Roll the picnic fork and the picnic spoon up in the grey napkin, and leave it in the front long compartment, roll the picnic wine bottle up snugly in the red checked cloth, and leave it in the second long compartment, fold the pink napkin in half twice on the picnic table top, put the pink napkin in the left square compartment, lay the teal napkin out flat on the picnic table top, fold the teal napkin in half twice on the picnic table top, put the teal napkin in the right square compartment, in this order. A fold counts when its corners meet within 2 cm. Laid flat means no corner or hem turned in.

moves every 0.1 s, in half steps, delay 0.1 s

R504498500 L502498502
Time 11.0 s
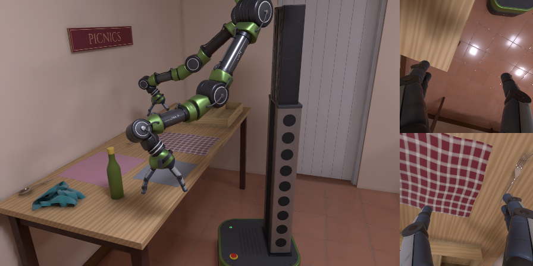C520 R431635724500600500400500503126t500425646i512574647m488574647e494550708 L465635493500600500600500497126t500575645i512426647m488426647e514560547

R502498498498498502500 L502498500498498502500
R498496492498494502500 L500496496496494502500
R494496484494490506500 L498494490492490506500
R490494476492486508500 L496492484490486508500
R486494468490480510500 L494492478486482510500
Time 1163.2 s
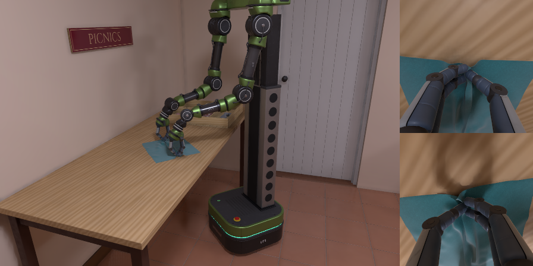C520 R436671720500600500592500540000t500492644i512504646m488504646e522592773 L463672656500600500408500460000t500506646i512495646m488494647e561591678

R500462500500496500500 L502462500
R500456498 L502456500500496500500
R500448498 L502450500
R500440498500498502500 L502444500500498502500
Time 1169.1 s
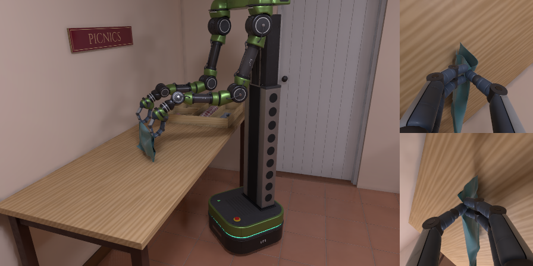C520 R408638707466592483585538536000t500492644i512504646m488504646e515591769 L437638644466593484418462458000t500506646i512495647m488494647e555590677

R552532523498500504500 L552534525
R550530523498500504500 L550532525498500504500
R550532523498500504500 L550530525498500504500
R550532523498500506500 L550532523496500506500
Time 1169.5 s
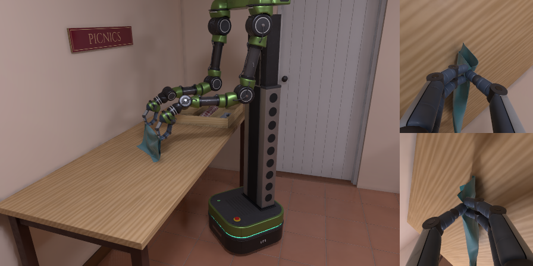C520 R416644710463591482584541536000t500492644i512504646m488504646e524593774 L445644648463591483419460458000t500506646i512495647m488494647e565592679

R552532523498500506500 L550532523
R552532523498500506500 L550534523498500506500
R550530523496500506500 L548532523498500506500
R548532521 L548534523498500506500
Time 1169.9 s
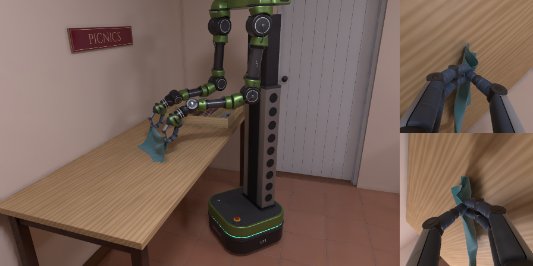C520 R425649714460590481583544535000t500492644i512504646m488504646e532594780 L453649651460590482420456459000t500506646i512495647m488494647e574593681

R546534521496500504500 L548534523498500506500
R546536521498500506500 L548536523498500504500
R546538523498500506500 L548534523496500504500
R546538521498500506500 L548536523496500506500
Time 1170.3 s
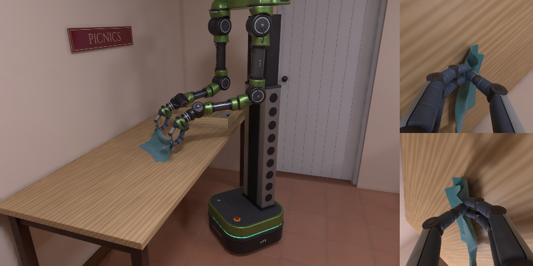C520 R432655718457588480581547534000t500492644i512504646m488504646e538594784 L460655655458589480421454459000t500506646i512495647m488494647e582594682

R548538521496500504500 L550536523
R548536521496500506500 L548536523498500506500
R546536521496500506500 L548536523498500506500
R546536521498500506500 L546534521498500506500
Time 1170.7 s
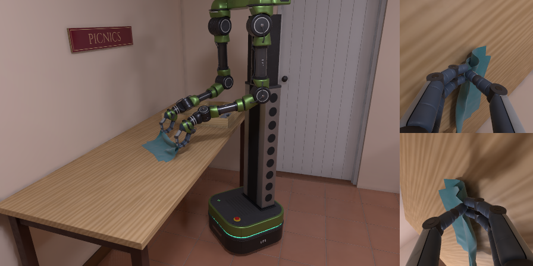C520 R439661721455586478580550533000t500492644i512504646m488504646e544593789 L468661659455587479423450460000t500506646i512495647m488494647e589593682

R542532520498500506500 L542532520496500506500
R538528518498500506500 L538528516496500506500
R530524514496500506500 L532524516498500506500
R526518512 L528520512
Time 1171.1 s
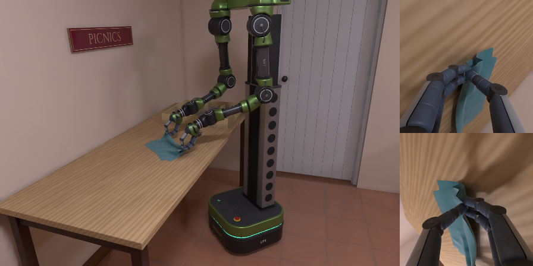C520 R446666724452585477578553533000t500492644i512504646m488504646e547592792 L475666662452585477425447461000t500506646i512495647m488494647e593593682

R520512508 L520514510500500504500
L512506506
hold
R504500502500500502500
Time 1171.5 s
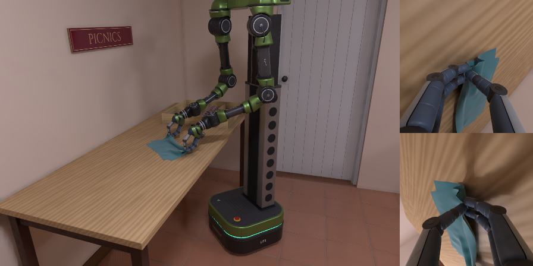C520 R448668725451584476578554532000t500492644i512504646m488504646e548592793 L477668663451584477426446461000t500506646i512495647m488494647e595593682

hold
hold
hold
hold
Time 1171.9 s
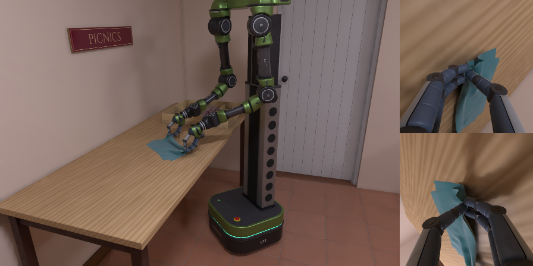C520 R448668725450584476577555532000t500492644i512504646m488504646e549592793 L477668663451584477426446461000t500506646i512495647m488494647e595593682

Rt500510495i500493496m500492496 Lt500487493i500509496m500510495
R502498502t500498499i500505499m500505499 L504500500t500501497i500496498m500497498
R504498504t500484501i500519501m500519501 L506500500t500515499i500487499m500483499
R506496506500502500500t500479502i500521501m500520501 L508498502t500522500i500478500m500478500
R508496506t500481502i500520501m500520501 L510498504t500522501i500479501m500480500
R512496508498502498500i500511500 L514498506500498502500t500512500i500487501m500489500
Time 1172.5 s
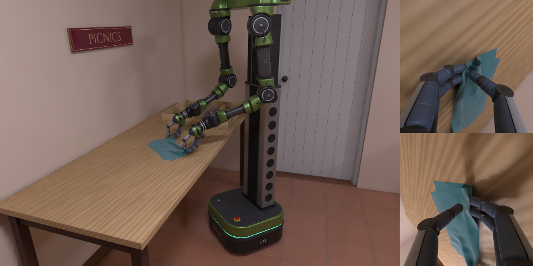C520 R449668726450584477577555532025t500478645i512520647m488520647e549592794 L478668663451584477425446461024t500521645i512481646m488479647e596593682

R516496512500502498500i500505500 L520496508500498500500t500505500
R522496516500502496500 L524496510t500501500
R530494520502502496500 L532492514502500496500
R536490522502500494500 L540490516502500494500
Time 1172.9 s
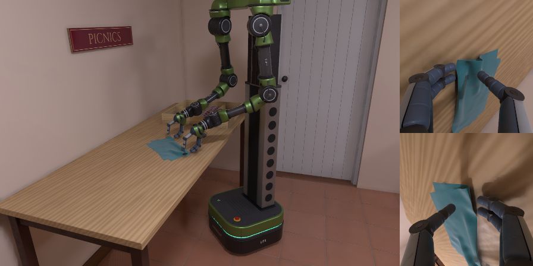C520 R451667728451584477579553531040t500471646i512528646m488528646e552591796 L481668664451584477426446460039t500529645i512473647m488472646e599592681

R536484520502500494500 L540486514504500494500
R532482518504500494500 L534482510504500494500
R518474512506500490500 L522474506506500490500
R506466506508500486500 L510466502506500486500
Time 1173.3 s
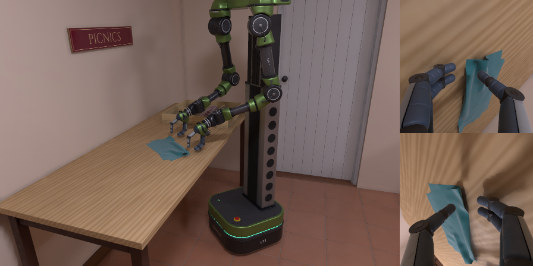C520 R457665731454586479580550532040t500471646i512528646m488528646e556590800 L487665666454586479424449459040t500529645i512473647m488472646e605591681

R494452500508500482500 L498454496508500482500
R490444498510500480500 L492442492510500478500
R486444498510500478500 L490440490510500478500
R486450496510498478500 L488446490510500478500
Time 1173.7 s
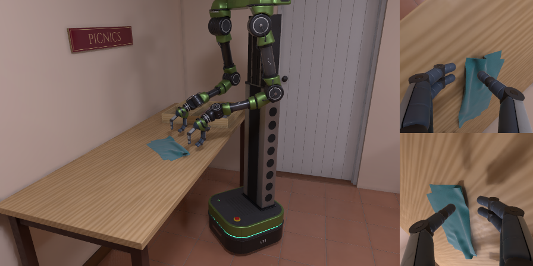C520 R456657732463591483585541533040t500471646i512528646m488528646e556590799 L487658665463591483419460457040t500529645i512472647m488472646e604591682

R480458494510498478500 L482456486510502480500
R470462490510498480500 L472462482510502480500
R458464484510498480500 L458466476510502480500
R446468481510498480500 L448470473510500480500
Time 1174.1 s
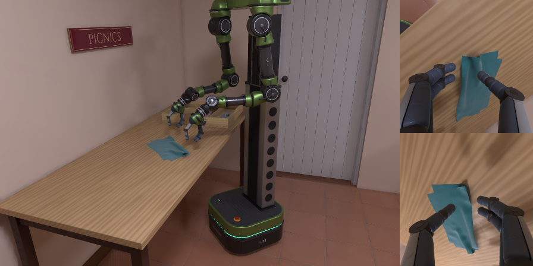C520 R452651731475596488589528535040t500471646i512528646m488528646e550592793 L484650663475596488415472455040t500529645i512472647m488472646e597593683

R434470473510500480500 L436472469510500480500
R426472467510500480500 L430474465510500482500
R426476465508500482500 L430478465508500482500
R434480467508500484500 L434482467506500484500
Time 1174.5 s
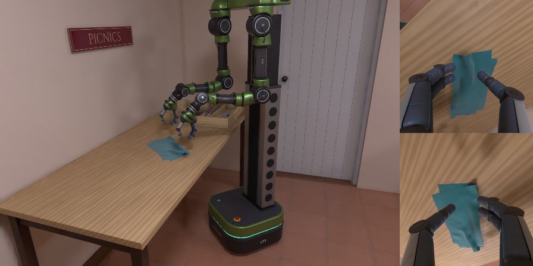C520 R441646726486599494592515537040t500471646i512528646m488528646e535594782 L473646658485599494413484454040t500529645i512472647m488472646e580594682

R446486475506500488500 L444486473506500488500
R458490480504500492500 L456488479504500492500
R474494488 L472490486
hold
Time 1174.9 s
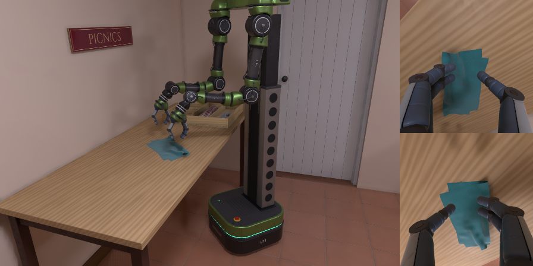C520 R432644722493600497592508537040t500471646i512528646m488528646e525593776 L464644653493600497412492454040t500529645i512472647m488472646e568593679

hold
L502498500500500500500
hold
hold
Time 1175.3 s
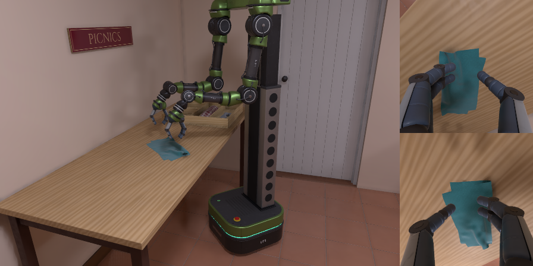C520 R431644721493600497592507537040t500471646i512528646m488528646e525593775 L463644653493600497412492454040t500529645i512472647m488472646e567593679

hold
Rt500494500i500498500m500498500
Rt500484501
Rt500484501
Rt500484500
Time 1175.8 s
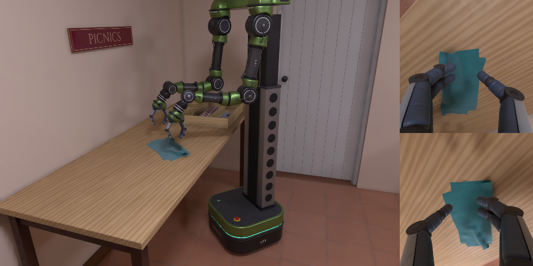C520 R431644721493600497592507537050t500459647i512526646m488526646e525593775 L463644653493600497412493454040t500529645i512472647m488472646e567593679

Rt500484499
Rt500486499
Rt500489499
Rt500492499
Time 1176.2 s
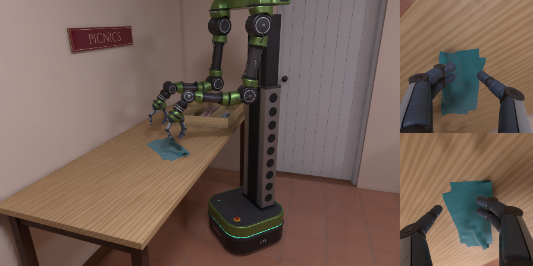C520 R431644721493600497592507537067t500442646i512526646m488526646e525593775 L463644653493600497412492454040t500529645i512472647m488472646e567593679

Rt500493500
Rt500494500
hold
Rt500499500
hold
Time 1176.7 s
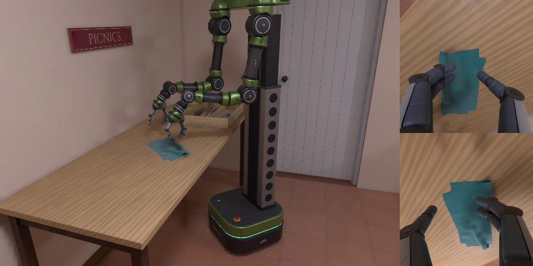C520 R431644721493600497592507537074t500435645i512526646m488526646e525593775 L463644653493600497412492454040t500529645i512472647m488472646e567593679

hold
R502506504502500498500 L502502500
R502514508 L502504496502500498500
R502526514502502496500 L502508492502502496500
R502534518502502494500 L500510490502502496500
R502542518502502494500 L500512488502502494500
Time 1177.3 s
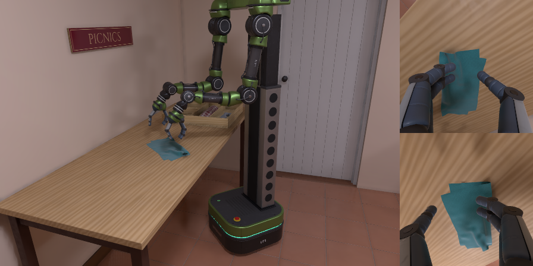C520 R431647723495600498593505537074t500435645i512526646m488526646e524593775 L463645652495600498411494454040t500529645i512472647m488472646e566592679

R500544518502502494500 L498510488502502494500
R500546516504504494500 L498510486502502494500
R502546514504504494500 L498510486502502496500
R502546512504502494500 L500512486504502496500
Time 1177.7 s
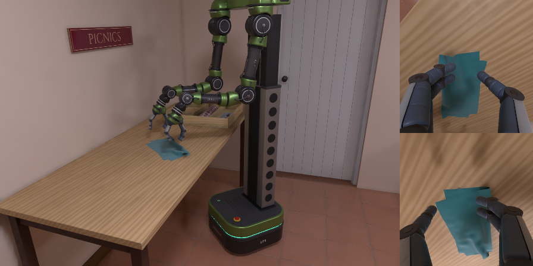C520 R431655726499600500593501536074t500435645i512526646m488526646e523593775 L462647650498600499411498455040t500529645i512472647m488472646e563592678

R504546510502502494500 L500514488504502494500
R504546508502502496500 L500512486504502494500
R502548504 L500512486502504494500
R502548504 L500512488502504496500
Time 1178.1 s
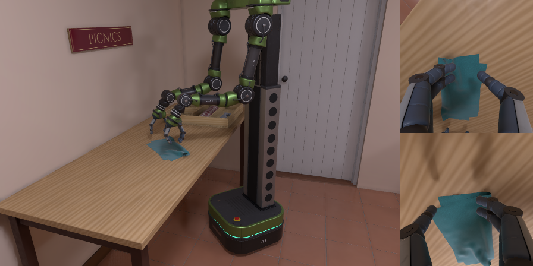C520 R431663727502600501594498534074t500435645i512526646m488526646e521592774 L462649647501600501410501456040t500529645i512472647m488472646e561591676

R500546502500500500500 L500512488502502496500
R500538502 L498508490502502496500
R500530500 L498506490
hold
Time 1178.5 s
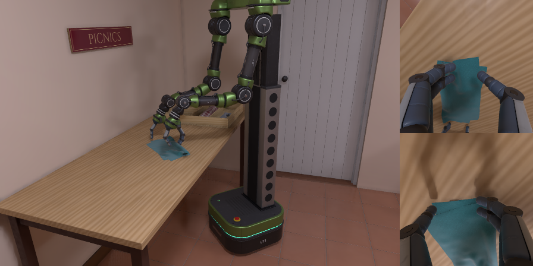C520 R431670727503600501594497534074t500435645i512526646m488526646e519592773 L462651645504600502409504458040t500529645i512472647m488472646e558591675

L502502498
hold
R504500502
hold
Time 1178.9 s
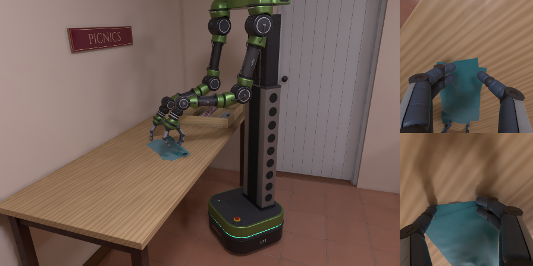C520 R431672727503600501594497534074t500435645i512526646m488526646e519592773 L461652645504600502409505458040t500529645i512472647m488472646e558591675

hold
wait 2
R502500498
R504502496
R504504496
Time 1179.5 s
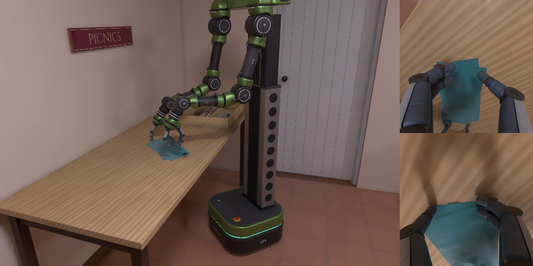C520 R431672727503600501594497534074t500435645i512526646m488526646e519592773 L461652645504600502409505458040t500529645i512472647m488472646e558591675

R504504498
R502504500
R502504500
R502506502
hold
